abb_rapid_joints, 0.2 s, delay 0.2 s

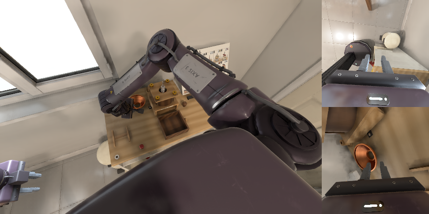R joints 94 3 -130 83 -67 -20 122, 549 -106 98, 42 -34 -84, -66 53 -54, 26. L joints 119 79 -125 124 -81 0 33, 365 341 211, 1 0 -100, 98 -17 1, 35. Torso joints 865. Base. Head -33 56. Camera 116 -35 713, 47 -30 -83, -54 -84 0
T_ROB_R: MoveAbsJ [93.8,3.1,-130.3,82.8,-67.1,-20.1,121.9], vmax, fine, tool0;
T_ROB_R: g_MoveTo 26.3;
T_ROB_L: MoveAbsJ [118.6,79.3,-125.0,124.1,-81.1,-0.1,33.3], vmax, fine, tool0;
T_ROB_L: g_MoveTo 34.6;
Set_torso [864.6];
Set_base [0.0,0.0,0.0];
Set_head [-32.7,56.0];

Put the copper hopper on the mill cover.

T_ROB_R: MoveAbsJ [91.6,3.5,-128.8,81.4,-67.8,-22.1,120.5], vmax, fine, tool0;
T_ROB_L: MoveAbsJ [119.5,79.3,-125.9,124.1,-81.0,0.1,33.3], vmax, fine, tool0;
